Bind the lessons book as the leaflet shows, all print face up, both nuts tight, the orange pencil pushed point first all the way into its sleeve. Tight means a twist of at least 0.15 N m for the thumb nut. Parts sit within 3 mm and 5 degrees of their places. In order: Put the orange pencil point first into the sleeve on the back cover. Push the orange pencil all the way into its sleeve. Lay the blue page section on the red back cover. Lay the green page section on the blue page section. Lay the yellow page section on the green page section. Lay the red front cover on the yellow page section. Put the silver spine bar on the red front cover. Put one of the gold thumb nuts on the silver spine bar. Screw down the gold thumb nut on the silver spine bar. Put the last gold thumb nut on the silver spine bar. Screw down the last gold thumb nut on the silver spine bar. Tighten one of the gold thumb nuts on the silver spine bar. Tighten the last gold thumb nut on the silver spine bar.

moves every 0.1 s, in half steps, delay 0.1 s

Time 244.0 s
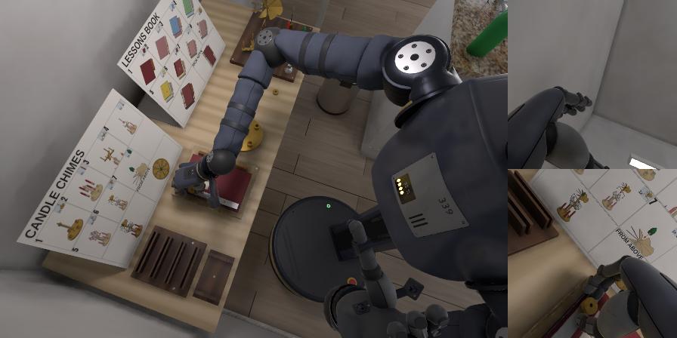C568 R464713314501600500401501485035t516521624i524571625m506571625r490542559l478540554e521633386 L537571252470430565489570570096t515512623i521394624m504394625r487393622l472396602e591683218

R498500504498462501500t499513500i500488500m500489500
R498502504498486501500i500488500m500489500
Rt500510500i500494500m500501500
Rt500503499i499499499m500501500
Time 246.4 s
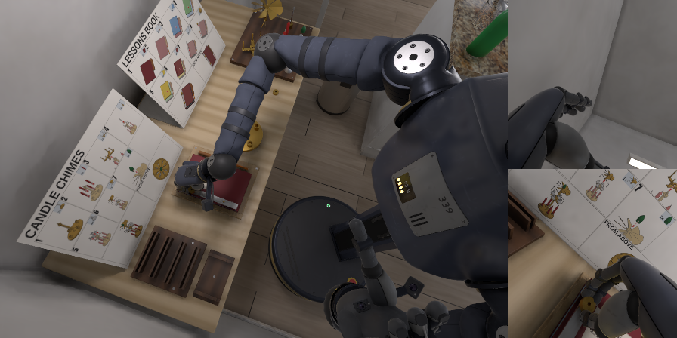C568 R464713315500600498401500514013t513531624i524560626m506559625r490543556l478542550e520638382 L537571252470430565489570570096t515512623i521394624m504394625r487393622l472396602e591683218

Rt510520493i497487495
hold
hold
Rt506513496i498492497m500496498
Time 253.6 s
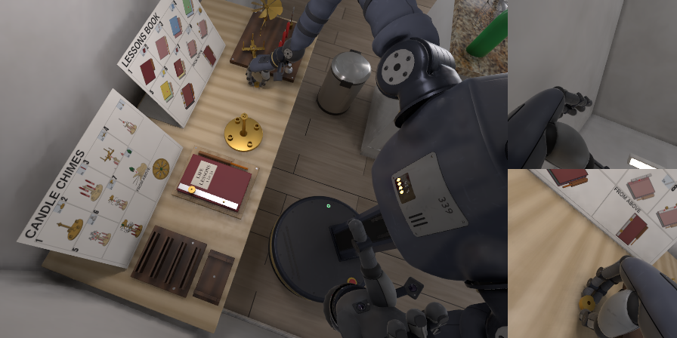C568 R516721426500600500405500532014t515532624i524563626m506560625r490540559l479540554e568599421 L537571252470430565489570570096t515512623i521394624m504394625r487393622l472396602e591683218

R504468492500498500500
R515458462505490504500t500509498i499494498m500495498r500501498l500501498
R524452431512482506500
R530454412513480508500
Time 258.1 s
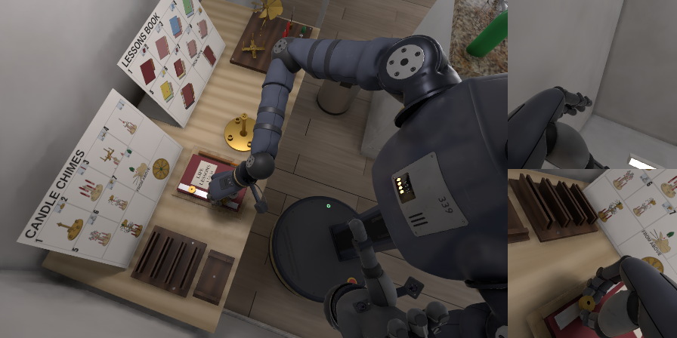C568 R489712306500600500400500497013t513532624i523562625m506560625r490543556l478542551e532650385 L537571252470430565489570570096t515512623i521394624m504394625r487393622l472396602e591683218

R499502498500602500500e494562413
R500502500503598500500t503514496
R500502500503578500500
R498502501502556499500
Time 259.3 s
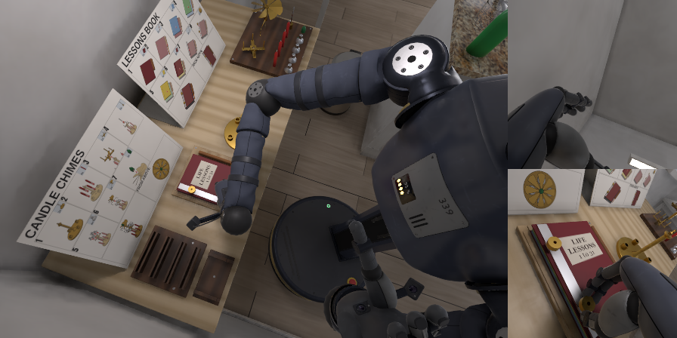C568 R490712306500600501480499598015t512531624i523562625m507560625r490543556l478542551e515649355 L537571251470430565489570571096t515512623i521394624m504394625r487393622l472396602e591684219

R497500502499432498500t501498500i500503500m500503500e490470534
R498502501499400498500t501497500i500504500m500504500
R500502500500390500500t501494499i500507500m500508500r500499502l500499501e493448565
R501500502500388500500t501494499i500505500r500497503l501497503
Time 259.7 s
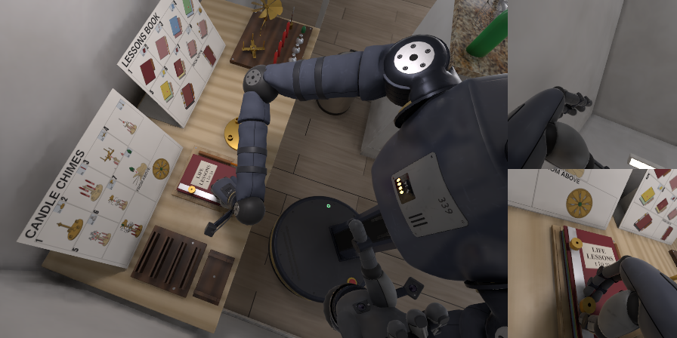C568 R489713306500600500426500567024t513526625i523567625m507565625r490542556l478542551e513641365 L537571252470430565489570570096t515512623i521394624m504394625r487393622l472396602e591683218

R500500500500386500500t501496499r500498506l500499504e504440576
R502500499500386500500t501499500r500499504l500499503
R502498499499388498500r500500503l501499506
R503498500499388498500r500500502e519438568
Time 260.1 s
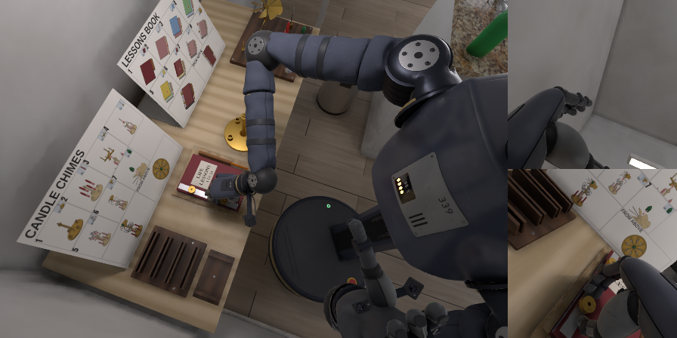C568 R489713306500600501400500491031t514523624i523570625m507569625r490540562l478539556e516629381 L537571252470430565489570570096t515512623i521394624m504394625r487393622l472396602e591683218

R501498502497386500500r500500502
R500498500497412500500t500508500i500493500m500492500r500500504
R498498497498456501500t500511500i500489500m500489500e499474508
R498498497t500508500i500492500m500493500
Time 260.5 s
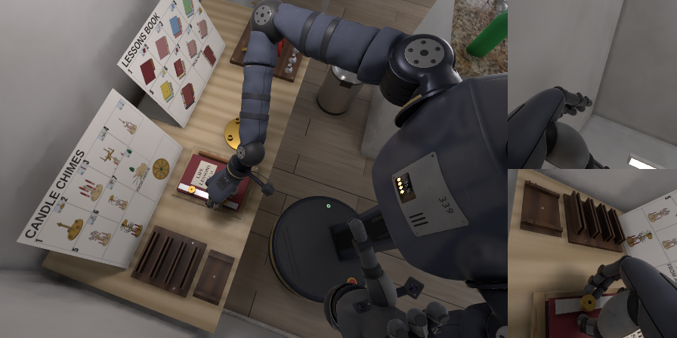C568 R489712306500600501423500436019t515529624i523564625m507563625r490540566l479539559e517619388 L537571252470430565489570570096t515512623i521394624m504394625r487393622l472396602e591683218

Rt501503499i500500499m500500499r500501500
Rt501508497i500500499m499499498r500500497l500501498
Rt502513496i499497499m499496498l501500497
Rt501511497i499496499r500500497l501500497
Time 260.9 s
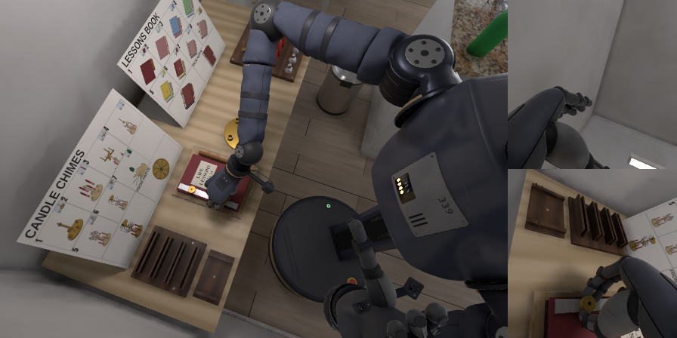C568 R489712306500600500424500435016t515531623i524563625m506562624r490540564l479539558e517619388 L537571252470430565489570570096t515512623i521394624m504394625r487393622l472396602e591683218

Rt501511497i499494498m500494498r500500497l501500497
Rt501512497i499494498r500500497
R499500498500526500500t501516495i499492498m500493498r500500497l500500498
R500500500500570500500t502518494r500500497l500500498e499542481
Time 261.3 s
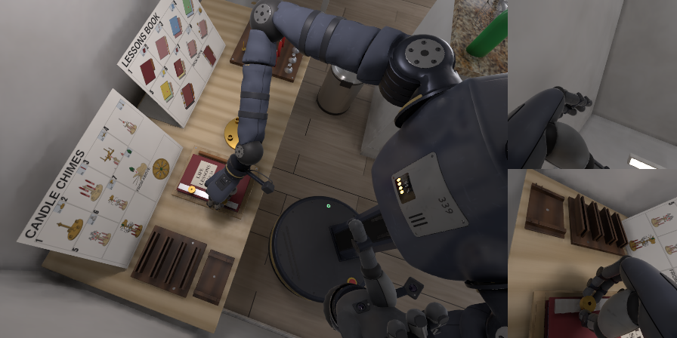C568 R489713306500600500419500441014t514531624i523561624m506560624r490540560l479539555e517620388 L537571252470430565489570570096t515512623i521394624m504394625r487393622l472396602e591683218

R500500500500600500500i499492498m500493498l500500498
R499500498500612500500t503518494m500493497r500501498l500501498e483560443
R499500498500614500500r500501498
R497500500501614502500l500501499e484558420
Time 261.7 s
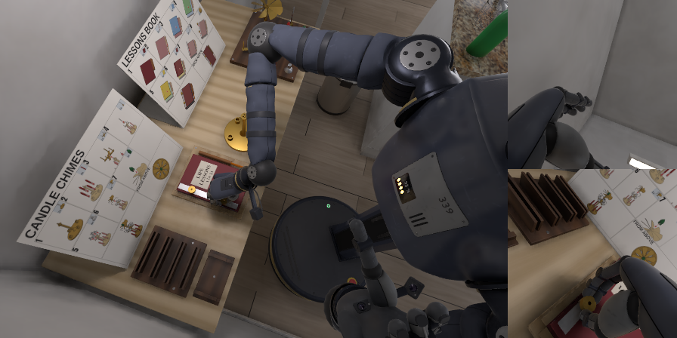C568 R489712306500600499401501514013t513532624i524561625m506560624r490540558l479540552e515633377 L537571252470430565489570570096t515512623i521394624m504394625r487393622l472396602e591683219

R497500500503612500500
R497500500503612500500r499501499l500501499e495554422
R498500501502614499500
R498502501500614500500e508546433
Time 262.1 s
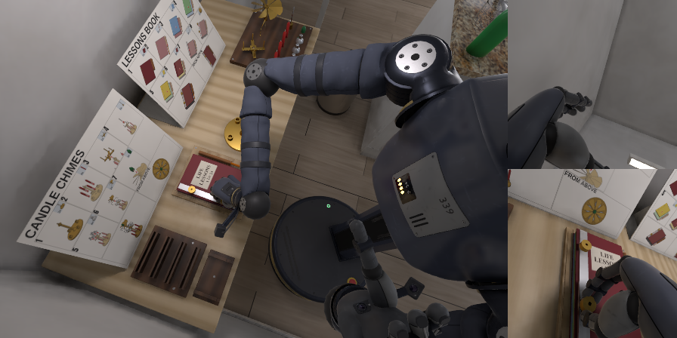C568 R489712306500600499443501582013t513532624i524560625m506560624r490541556l478541551e514644361 L537571252470430565489570570096t515512623i521394624m504394625r487393622l472396602e591684219

R498502501502588499500t502509498i499496499m500497499
R498500501503544500500t501500500i500501500m500499500r501500500
R498500501500488500500t501498500i500502500m500501500
R498500501500432500500t501498500i500503500m500503500
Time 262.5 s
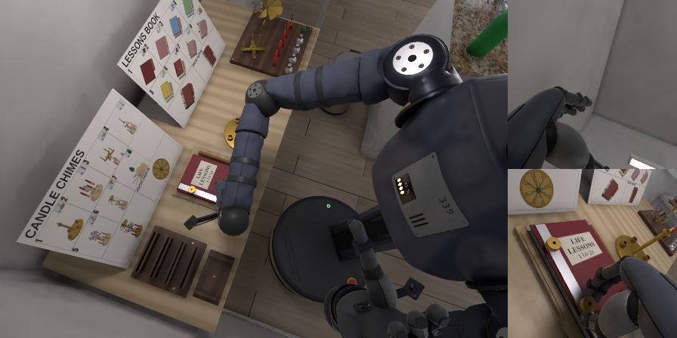C568 R489712306500600500474500596016t512530624i524562625m506561625r491541556l478541551e515648356 L537571252470430565489570570096t515512623i521394624m504394625r487393622l472396602e591683218

R498500501500400500500t500497500i500504500m500504500e488458555
R501500502500390500500t500495500i500506500m500507500r499499502l500499502
R501500502500388500500t501495500i500505500r499499506l501497503e498446573
R502500499500388500500i500504500l500498505
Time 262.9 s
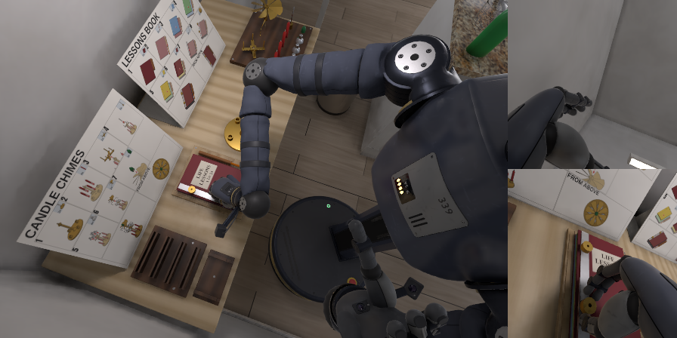C568 R489713306500600500413500550028t513525624i524568625m506568625r490540559l478540553e514638369 L537571252470430565489570570096t515512623i521394624m504394625r487393622l472396602e591683218

R502500499500388500500t502499500e509438577
R500500500499388498500r500500502l500500502
R498498501499388498500m500501500r500500502l501500502e518436569
R501498502497388500500r500500502
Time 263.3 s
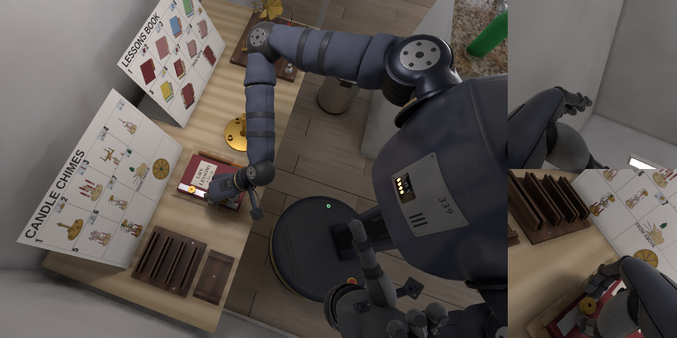C568 R489713306500600501405500470031t515523624i524570625m506569625r490540563l478539557e516626384 L537571252470430565489570570096t515512623i521394624m504394625r487393622l472396602e591683218

R500498503497412500500r500500502l501500502
R498498501497458500500r500500502l500500502
hold
hold
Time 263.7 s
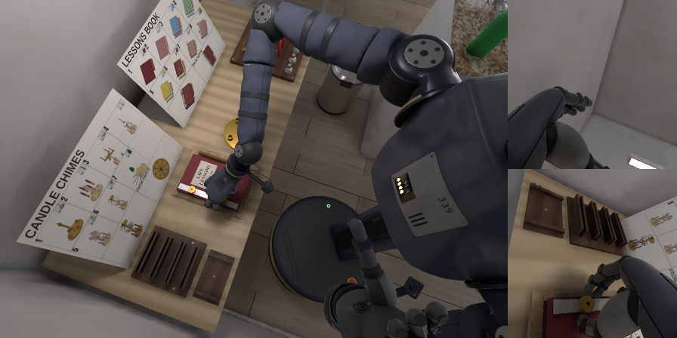C568 R489712306500600500424500435031t515524624i524570625m506570625r490540566l479539559e517619388 L537571252470430565489570570096t515512623i521394624m504394625r487393622l472396602e591683218

R500500500500500500500t500507500i500493500m500492500
R500500500t500511500i500490500m500489500
Rt500506500i500495500m500495500
Rt501504499i499500500m500500499r500500499
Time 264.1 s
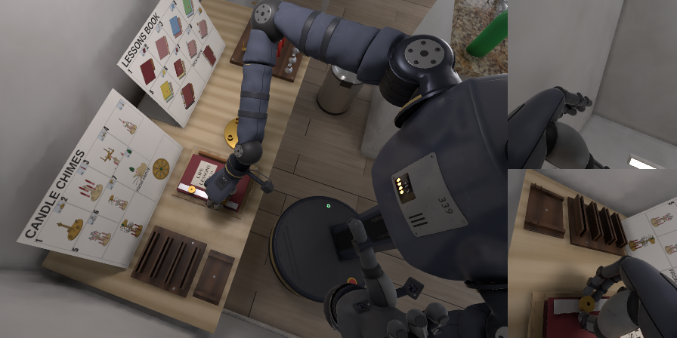C568 R489712306500600500424500435017t515530625i524562625m506561625r490540566l478539559e517619388 L537571252470430565489570570096t515512623i521394624m504394625r487393622l472396602e591683218

Rt501510497i499498499m500499498r500500497l501501498
Rt502518494i499494498m500494497
Rt502515495m500495498r500500497l501501497
Rt502516495i499494498r500500497
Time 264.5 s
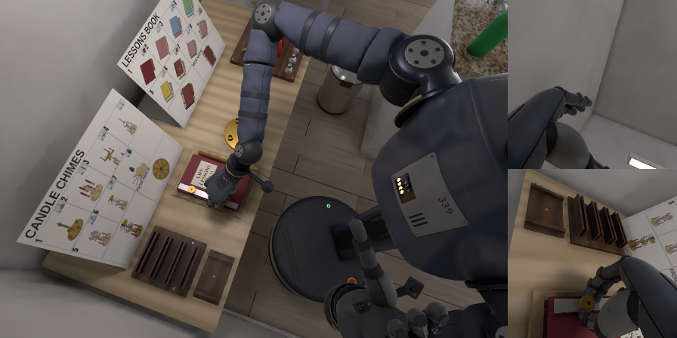C568 R489712306500600500424500435014t515532623i524562625m506561623r490540563l479540557e517619388 L537571252470430565489570570096t515512623i521394624m504394625r487393622l472396602e591683218

Rl500500498
Rt502517495i499492498m500494499r500500497l500500498
Rl500500498
Rt503518494m500494498r500501497l500501498
Rr500501497l500501498
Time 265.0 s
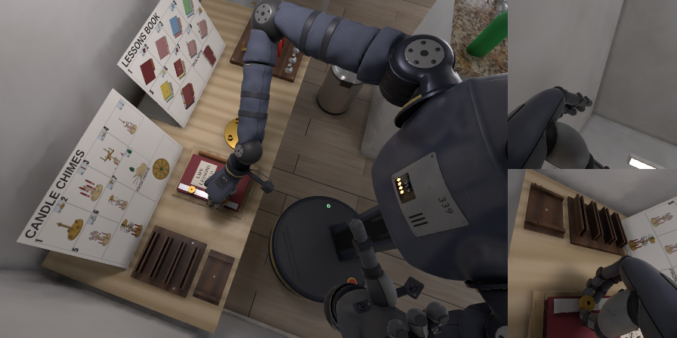C568 R489712306500600500424500435014t514532624i524562625m506560624r490540559l479540554e517619388 L537571252470430565489570570096t515512623i521394624m504394625r487393622l472396602e591683218

R500500497500526500500l500501498e497510492
R500500497500570500500r500501498l500501498
R499500496500600500500e492560461
R500500497500610500500
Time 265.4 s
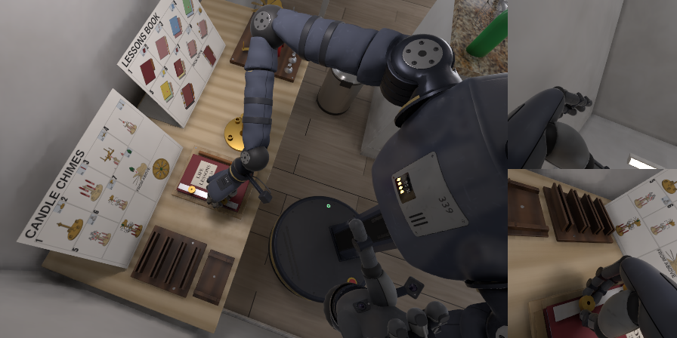C568 R489712306501600500404500473014t514532624i524561625m506560624r490542556l478542551e517626384 L537571252470430565489570570096t515512623i521394624m504394625r487393622l472396602e591683218

R499500498501612502500t504518494r499502499e482560427
R498500497501614502500
R496500498501614502500e489558417
R496500498500614500500
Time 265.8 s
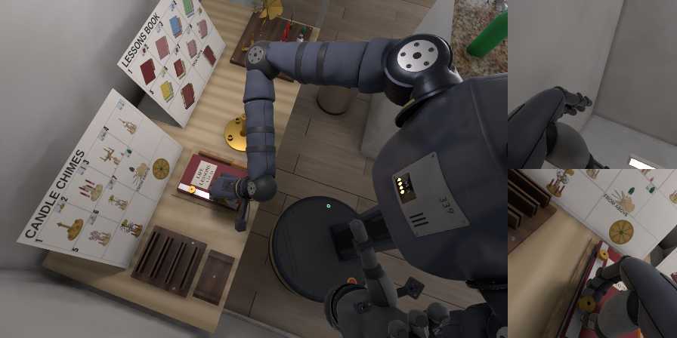C568 R490712306500600499415500552014t514532624i524561625m506560624r489543556l478542551e514639369 L537571252470430565489570570096t515512623i521394624m504394625r487393622l472396602e591683218

R495500496502614499500e501550423
R495500496502614499500
R496500498503588500500t503509498i499496499m500497499e504530448
R494498499501544502500t501500500i500499500m500499500
